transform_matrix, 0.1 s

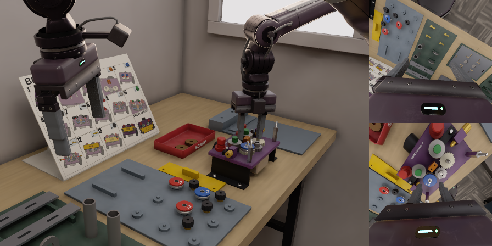R 469 -253 120, 0 0 -100, -70 -72 0, 43. L 523 286 304, -4 -14 -99, -36 92 -11, 110. Base. Camera 85 652 541, 51 -77 -38, -82 -57 3
right matrix: 0.717 -0.697 -0.001 0.469 -0.697 -0.717 0.000 -0.253 0.000 0.001 -1.000 0.120; gripper: 0.043
left matrix: -0.931 -0.362 -0.039 0.523 -0.354 0.925 -0.138 0.286 0.087 -0.115 -0.990 0.304; gripper: 0.110
base: 0.000 0.000 0.000

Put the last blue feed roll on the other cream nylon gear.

right matrix: 0.720 -0.694 -0.002 0.469 -0.694 -0.720 -0.001 -0.252 -0.001 0.002 -1.000 0.124
left matrix: -0.931 -0.362 -0.040 0.523 -0.354 0.925 -0.138 0.286 0.087 -0.114 -0.990 0.304
